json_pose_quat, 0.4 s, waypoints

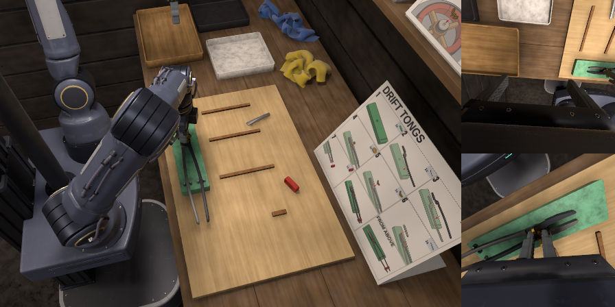R 336 47 74, 0 0 -100, 35 94 0, 13. L 378 361 288, 0 0 -100, 0 -100 0, 110. Base. Camera 295 -640 927, 15 56 -81, 97 -25 1
{"right": {"position": [0.336, 0.047, 0.074], "rotation": [0.002, -0.176, -0.984, -0.001], "gripper": 0.013}, "left": {"position": [0.378, 0.361, 0.288], "rotation": [0.001, 1.000, 0.000, -0.001], "gripper": 0.110}, "base": [0.000, 0.000, 0.000]}

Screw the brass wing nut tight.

{"right": {"position": [0.337, 0.047, 0.074], "rotation": [-0.001, -0.610, -0.793, -0.001], "gripper": 0.000}, "left": {"rotation": [0.000, 1.000, 0.000, 0.000]}}
